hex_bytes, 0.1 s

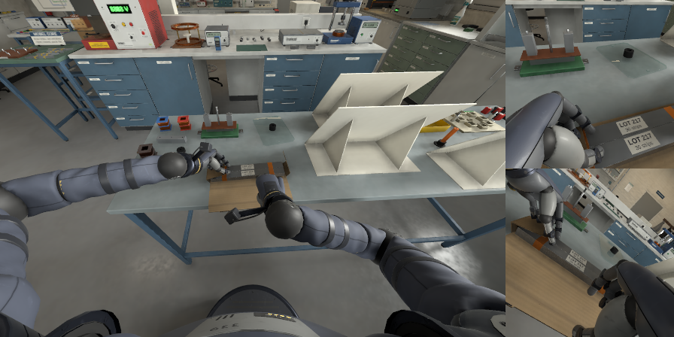R 28 468 300, -4 96 29, -10 -30 95, 29, tips 15 16 124, 15 77 125, 6 43 74, -10 40 66, -21 39 60. L -96 483 425, 61 79 7, 11 0 -99, 8, tips 16 -30 125, 15 -64 125, 7 -44 74, -10 -40 66, -21 -39 60. Base. Head 0 49. Camera 517, 0 75 66, 100 0 0

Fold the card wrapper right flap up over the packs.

80D7F28087E37FD7FFC6180080080080080080080080080080080080080080080082B80580A7FA7C77FAEBA800800800800800800800800800800800800800800800800800800800800
